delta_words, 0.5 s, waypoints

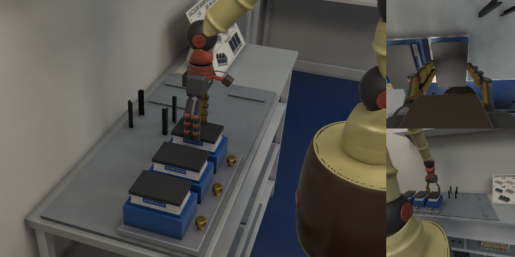R 36 748 1196, 0 100 0, 34 0 94, 89. Base. Camera 1752, 2 53 85, 100 -3 0

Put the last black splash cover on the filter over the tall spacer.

R down 1 tipaway 0 open 12 B500500500
